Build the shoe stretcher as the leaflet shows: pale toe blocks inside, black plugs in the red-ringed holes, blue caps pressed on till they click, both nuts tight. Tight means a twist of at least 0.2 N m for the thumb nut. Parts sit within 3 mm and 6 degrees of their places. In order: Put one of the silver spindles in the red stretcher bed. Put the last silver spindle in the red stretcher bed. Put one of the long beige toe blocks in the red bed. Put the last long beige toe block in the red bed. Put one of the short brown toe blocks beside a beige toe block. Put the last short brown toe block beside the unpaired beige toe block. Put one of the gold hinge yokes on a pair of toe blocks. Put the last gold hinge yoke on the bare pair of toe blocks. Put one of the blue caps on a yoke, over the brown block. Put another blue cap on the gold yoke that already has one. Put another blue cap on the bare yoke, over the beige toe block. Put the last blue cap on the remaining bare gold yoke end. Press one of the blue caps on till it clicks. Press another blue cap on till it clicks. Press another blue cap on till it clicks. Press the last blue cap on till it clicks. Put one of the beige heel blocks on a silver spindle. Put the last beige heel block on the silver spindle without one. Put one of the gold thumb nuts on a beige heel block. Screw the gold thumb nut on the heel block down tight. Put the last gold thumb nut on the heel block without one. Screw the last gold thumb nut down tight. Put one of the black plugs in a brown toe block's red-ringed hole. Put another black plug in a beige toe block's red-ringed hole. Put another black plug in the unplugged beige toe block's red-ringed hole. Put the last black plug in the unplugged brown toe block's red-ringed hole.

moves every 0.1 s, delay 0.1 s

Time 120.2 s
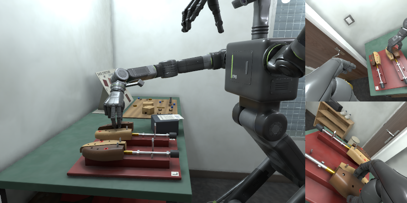C512 R465568447502599486493486401038t515519624i524572625m507573625r490543556l478542551e522516527 L539479406500600500596500527096t515512623i521394624m504394625r487393622l472396602e597466351

R501497502
R500499501
Rt506538486
hold
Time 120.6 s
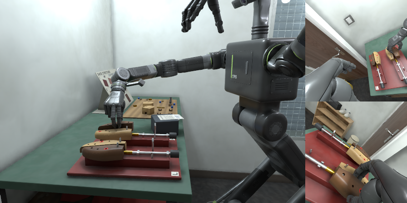C512 R465567447501599487491487401038t515519624i524573625m507573625r490543556l478542551e522515528 L539479406500600500596500527096t515512623i521394624m504394625r487393622l472396602e597466351

R501499500
R502499500
R503499501
hold
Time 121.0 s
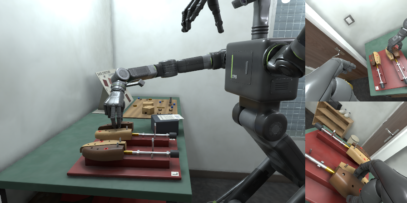C512 R465568447501599487492487401038t516519624i524572625m507573625r490543556l478542551e522515528 L539479406500600500596500527096t515512623i521394624m504394625r487393622l472396602e597466351

R502500502
hold
R501500503
R500499502
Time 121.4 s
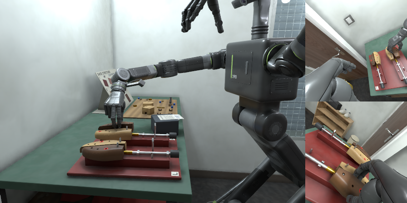C512 R466568447501599487491487401038t516519624i524573625m507573625r490543556l478542551e522516529 L538479406500600500596500527096t515512623i521394624m504394625r487393622l472396602e597466351

R499499501
hold
R501500500
R502502500
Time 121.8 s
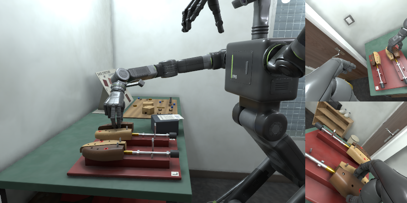C512 R465568447501599487492487401038t517519624i524573625m507573625r490543556l478542551e522516528 L539479406500600500596500527096t515512623i521394624m504394625r487393622l472396602e597466351

R502504500
R502506501
R501507500
R501498500
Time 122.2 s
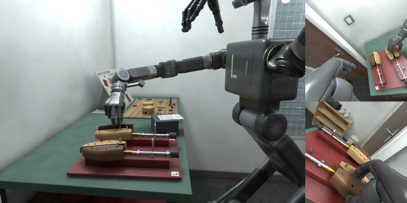C512 R465568447501599486491486401038t517519624i524572625m507572625r490543556l478542551e522516528 L539479406500600500596500527096t515512623i521394624m504394625r487393622l472396602e596466351

hold
hold
R501499501t503538486m499483495
R501499501
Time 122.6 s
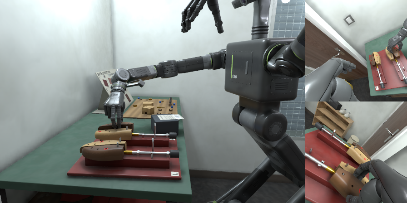C512 R465568447501599486492487401038t517519624i524572625m507572625r490543556l478542551e522516528 L538479406500600500596500527096t515512623i521394624m504394625r487393622l472396602e596466351

hold
hold
R501499501500499500500
R500498500
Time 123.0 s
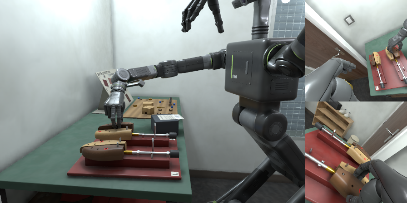C512 R465568447501599487492487401038t516519624i524572625m506572625r490543556l478542551e522516528 L539479406500600500596500527096t515512623i521394624m504394625r487393622l472396602e597466351

R500498500500498500500
R501499500
R501500500
hold
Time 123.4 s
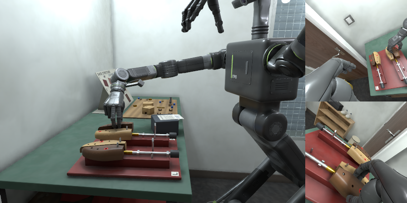C512 R465568447501599487494487401038t516519624i524572625m506572625r490543556l478542551e522516527 L539479406500600500596500527096t515512623i521394624m504394625r487393622l472396602e597466351

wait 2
R501501501t501522495i499490498m499490497
Rt500502500i500499500m500499500
Rt500499500i500501500m500501500
Rt500499500i500502500m500502500
Rt500500499i500503500m500503500
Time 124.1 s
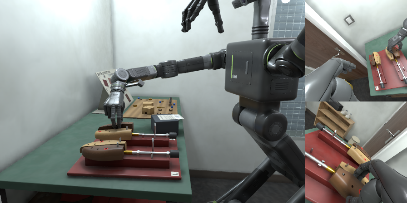C512 R465568447501599486494486401041t516516625i524572625m506573625r490543556l478542551e522516527 L539479406500600500596500527096t515512623i521394624m504394625r487393622l472396602e597466351

Rt500499500i500505501m500503500
R501500501t500494500i500511501m500508500r500498502l500499502
Rt499492500i500515501m500510500r500499504l500499503
Rt499496500i500517500m500510500r501497505l501497504
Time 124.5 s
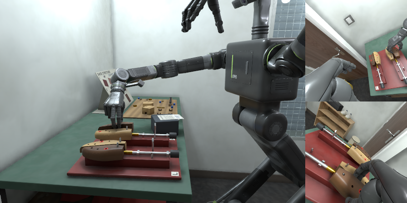C512 R465568447501599486494487401048t516513624i524574625m506577625r490542557l478541552e522516527 L539479406500600500596500527096t515512623i521394624m504394625r487393622l472396602e596466351

Rt499500500i500518500m500505500r500499506l501499505
Ri500519500m500499500
Ri500520500r500501503l500500503
R501493497i500521499r500500502
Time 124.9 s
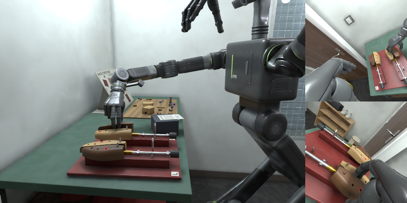C512 R465568448501599487494487401055t515511624i524577625m506584625r490540564l478539557e522516527 L539479406500600500596500527096t515512623i521394624m504394625r487393622l472396602e596466351

R500478497i500522499m500499500r500500502l500500502
R500465497i500515499
R500462501i500491501
R502471503i500485501
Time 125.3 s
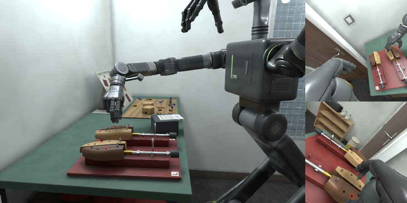C512 R465560447501599487494487401064t515511624i524597624m506583625r490540566l478539560e521513527 L538479406500600501596500527096t515512623i521394624m504394625r487393622l472396602e597466351

R501484503
hold
Ri500498500
hold
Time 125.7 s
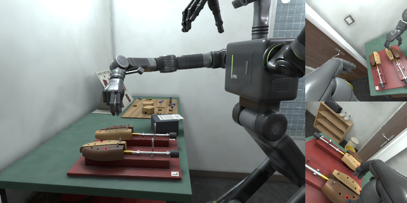C512 R465554447501599487494487401057t515511624i524583625m506583625r490540566l478539560e521509529 L539479406500600500596500527096t515512623i521394624m504394625r487393622l472396602e597466351

hold
Rt500498500i499503501m500496499
Rt500492501i497510501m499480490
Rt500483500i494518500m499465471
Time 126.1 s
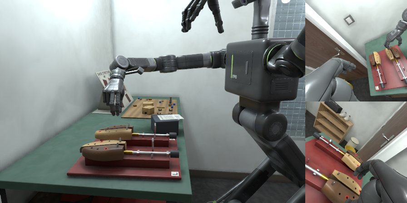C512 R465554447501599487494487401057t515510624i523584626m506580625r490540566l478539560e521509529 L539479406500600500596500527096t515512623i521394624m504394625r487393622l472396602e597466351

Rt500480498i494518498m500467457
Rt500485498i494513497m501482465
Ri497506498m501495481
Ri499502499m501498493
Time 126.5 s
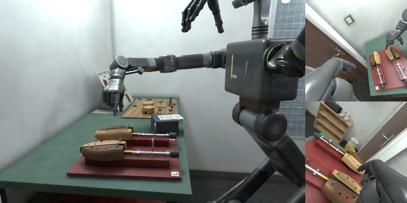C512 R465554447501599487494487401070t515489623i516605624m506544581r490540566l478539560e521509529 L539479406500600500596500527096t515512623i521394624m504394625r487393622l472396602e597466351

Rm500500495
R502498503t500502501i500498501
R505499515500503500500t500507502i499493502e500497522
R508499530500507500500t500511501i499487502e502496543
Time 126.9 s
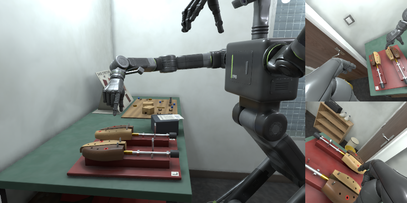C512 R465554448501599487493487401070t515489623i515605624m506543575r490540566l478539560e521509529 L539479406500600500596500527096t515512623i521394624m504394625r487393622l472396602e597466351

R513500546500510500500t500513501i500485498e506495560
R516500555501511500500i500489495
R518501559501512500500i500490488
R518501558501512500500i501489485
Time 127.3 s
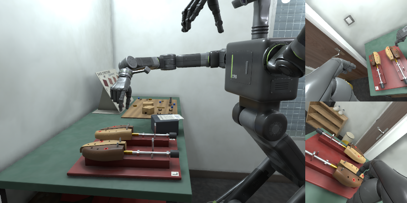C512 R470554466499599488480488403047t515503626i515587622m506544575r490540566l478539560e523507550 L539479406500600500596500527096t515512623i521394624m504394625r487393622l472396602e596466351

R518501558501512499500t500502496i501489488e526493558
R517502558501512499500t501507490i502490494e528492552
R517502558501512499500t501511483i501493498e531493549
R517501558501512499500t501510485e534496545
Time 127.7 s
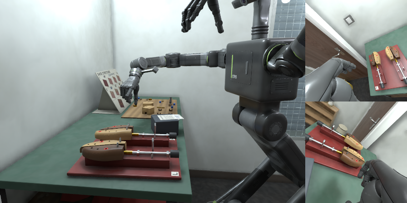C512 R476556489497599489464489407034t516509619i516573608m506544575r490540566l478539560e533505574 L539479406500600500596500527096t515512623i521394624m504394625r487393622l472396602e597466351

R517502558501512499500t500510491i500498500e537496543
R517501558501513499500t501510497
R517502557501512499500t500503500i501495499m500500499r500500499l501500499
R517501557502512499500t500498500i500499500r500499500l501500500
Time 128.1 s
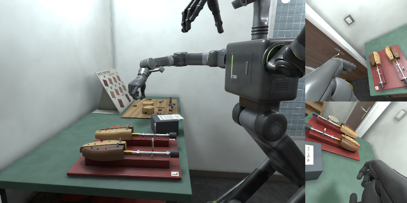C512 R483557512496599490448490415020t517522607i517570608m506544575r490540566l478539560e547503591 L539479406500600500596500527096t515512623i521394624m504394625r487393622l472396602e596467351

R517501558502512499500t500501499r500500501
R517501558501512499500r500500501
R517502557501512499500m500500501
R517502557501512499500t500502500
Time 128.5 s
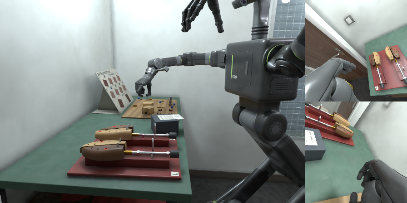C512 R489557535496600492435492425018t517523606i517569608m506544574r490540566l479539560e564503603 L539479406500600500596500527096t515512623i521394624m504394625r487393622l472396602e596467351

R516501558501513499500
R516501557501513499500
R516502556501512499500
R516502557502512499500
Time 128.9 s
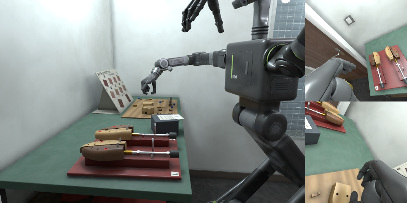C512 R495558558496600494422493437017t517524606i517569608m506543575r490540566l479539560e582502610 L539479407500600500596500527096t515512623i521394624m504394625r487393622l472396602e596467351

R516501557502512499500
R516501558501512499500
R516501556501512499500e529501502
R516502557501513498500e526502501
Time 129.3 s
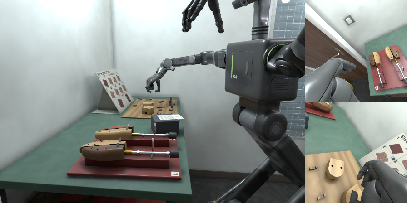C512 R501559581496600496413494451017t517524606i517569608m506543575r490540566l479539560e596501612 L539479407500600500596500527096t515512623i521394624m504394625r487393622l472396602e596467351

R516502557501513498500e524503500
R515501557501512499500
R516502557501512499500
R516501557501512499500
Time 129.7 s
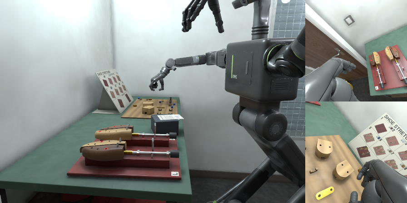C512 R508560604497600498406496466017t517524606i517569608m506543575r490540566l479539560e606502613 L539479407500600500596500527096t515512623i521394624m504394625r487393622l472396602e596466351

R515501556501513499500
R515502557501513499500
R515503557501513498500
R515505556501512498500
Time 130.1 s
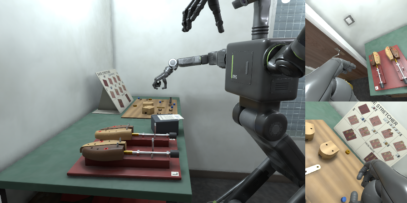C512 R514561628498600498401498483017t517524606i517569608m506543575r490540566l479539560e611501612 L539479407500600500596500527096t515512623i521394624m504394625r487393622l472396602e596466351

R514513552501511499500
R513521548501510499500
R509526533501507499500
R504526517501504500500
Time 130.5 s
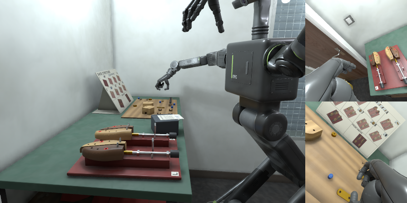C512 R520568648500600499400500498017t517524606i517569608m506543575r490540566l479539560e608502612 L539479407500600500596500527096t515512623i521394624m504394625r487393622l472396602e597467351

R500517505
R500507500
hold
hold
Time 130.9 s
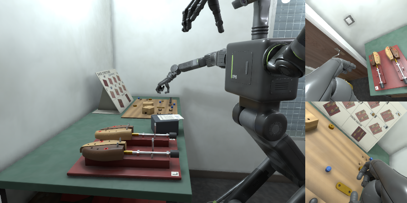C512 R520574651500600499400500500017t517524606i517569608m506543575r490540566l479539560e606503613 L539479407500600500596500527096t515512623i521394624m504394625r487393622l472396602e597467351

hold
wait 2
R498499498
R498499497
hold
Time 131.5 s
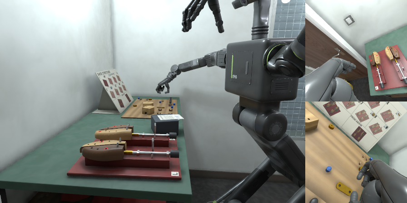C512 R520574651500600500400500500017t517524606i517569608m506543575r490540566l479539560e606503613 L539479407500600500596500527096t515512623i521394624m504394625r487393622l472396602e597467351

hold
hold
R499509499
R499519499500500499500
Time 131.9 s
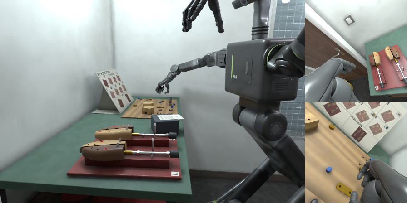C512 R520574651499600500400499500017t517524606i517569608m506543575r490540566l479539560e606503613 L539479407500600500596500527096t515512623i521394624m504394625r487393622l472396602e597467351

R499526498
R498527498
R499523498
R499516499
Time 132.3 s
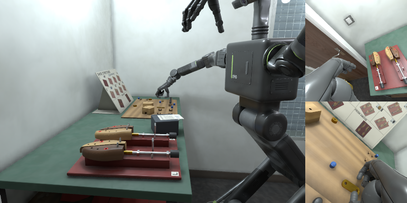C512 R520585650501600499400501500017t517524606i517569608m506543575r490540566l479539560e602505613 L539479407500600500596500527096t515512623i521394624m504394625r487393622l472396602e597467351

R501508499
R500502499
hold
hold
hold
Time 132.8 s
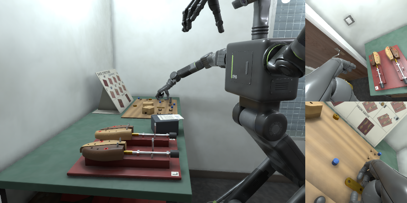C512 R520588650500600500400500500017t517524606i517569608m506543575r490540566l479539560e600505613 L539479407500600500596500527096t515512623i521394624m504394625r487393622l472396602e597467351

hold
R499499499
R499500499
R499501499
R500502499
hold
R500501499
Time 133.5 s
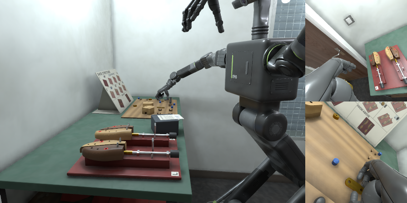C512 R519589650500600500400500500017t517524606i517569608m506543575r490540566l479539560e599506612 L539479407500600500596500527096t515512623i521394624m504394625r487393622l472396602e597467351

R500501499
R500502499i500501500
hold
R500499499
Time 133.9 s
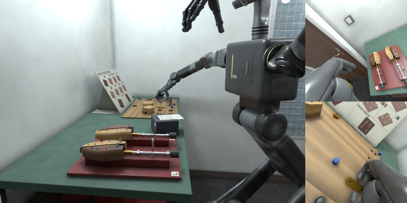C512 R519589650500600500400500500017t517524606i517569607m506543575r490540566l479539560e599506612 L539479407500600500596500527096t515512623i521394624m504394625r487393622l472396602e597467351

hold
hold
hold
Ri499501501
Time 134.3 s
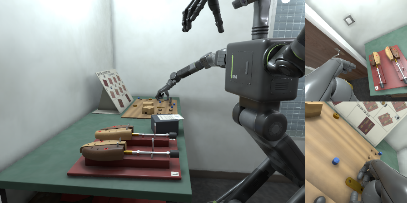C512 R520589650500600500400500500017t517524606i517569607m506543575r490540566l479539560e599506612 L539479407500600500596500527096t515512623i521394624m504394625r487393622l472396602e596466351

hold
Rt501504500i500497501
R500499499t501505500i501496501
Ri501495500
Ri500495500
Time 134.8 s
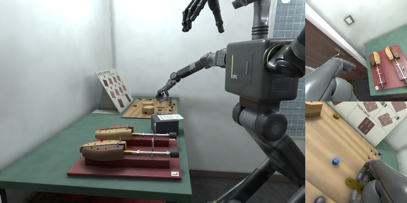C512 R520589650500600500400500500012t517528606i518567608m506543575r490540566l479539560e599506612 L539479407500600500596500527096t515512623i521394624m504394625r487393622l472396602e597467351

Ri500495500
Rt500501500i500495500
Rt500502500i501495500
Rt500504500i501495500
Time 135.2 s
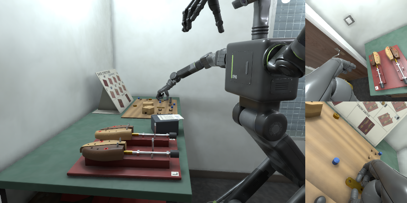C512 R520589650500600500400500500008t517530607i518562608m506543575r490540566l479539560e599506613 L539479407500600500596500527096t515512623i521394624m504394625r487393622l472396602e596467351

Rt500501499i500498499m500500499r500500499
R500500498t500503498i500497498m500500498r500500498l500500498
Rm500500497r500500497
Rt501505498i501495498m500500497r500500497l500500497
R499500499i501494498m500500497r500500497
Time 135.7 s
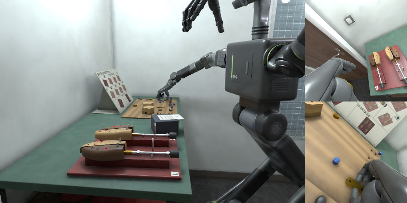C512 R520589650500600500400500500006t517531606i518561608m506543572r490540564l479539558e599506613 L539479407500600500596500527096t515512623i521394624m504394625r487393622l472396602e596467351

Rt500505498i501493497m500500497l500500498
Ri501492497m500500497r500501498l500501498
Rt500506497m500500497r500501498l500501498
R499499499
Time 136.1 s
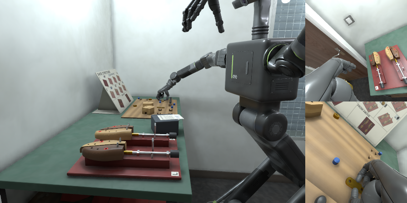C512 R520589650500600500400500500006t518531607i518561608m506544568r490541561l478540555e599506613 L539479407500600500596500527096t515512623i521394624m504394625r487393622l472396602e596467351

Rt501508497i502491496m500501497r500501497l500501498
hold
Rt501509496i502490495m500501498l500501498
Rm500500498r500501498l500500498
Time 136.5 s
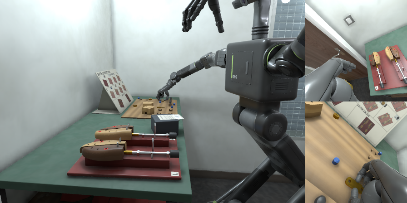C512 R520589650500600500400500500007t518531607i518561608m506545565r490542558l478542553e599506612 L539479407500600500596500527096t515512623i521394624m504394625r487393622l472396602e596466351

R499499499
R499496499
R500493499
R500489499
R500487499
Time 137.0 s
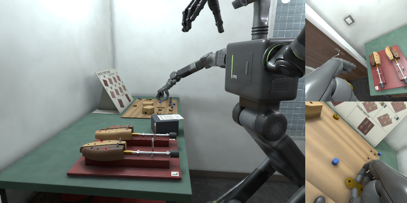C512 R520588650501600500400501500007t518531607i518561608m506544563r490542557l478541551e599505613 L539479407500600500596500527096t515512623i521394624m504394625r487393622l472396602e597467351

R499478498
R499467499
R499454499
R500445499
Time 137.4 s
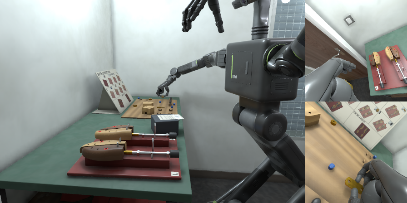C512 R520578650500600500400500500007t518531607i518561608m506544563r490542557l478541551e603504613 L539479407500600500596500527096t515512623i521394624m504394625r487393622l472396602e597467351

R500440496
R498440491499500500500
R495449477498500500500
R493462462496500500500
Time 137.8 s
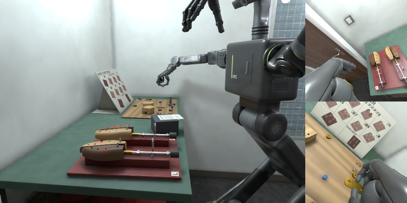C512 R520555648500600499400500500007t518531607i518561608m506544563r490542557l478541551e609500612 L539479407500600500596500527096t515512623i521394624m504394625r487393622l472396602e597467351

R491477449495500500500
R490489443494500500500
R490497440494499500500e507499499
R490499441494499500500e502500500
